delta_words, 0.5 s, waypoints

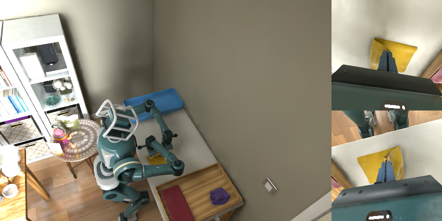R -52 1583 978, -1 100 2, -40 -3 92, 2. L 75 1583 1034, -1 100 3, 40 3 -91, 3. Base. Camera 2451, 3 73 68, 100 -4 0

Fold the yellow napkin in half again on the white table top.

R right 20 down 23 near 41 tipaway 1 tipleft 1 close 2 L right 20 down 24 near 42 tipaway 1 open 3
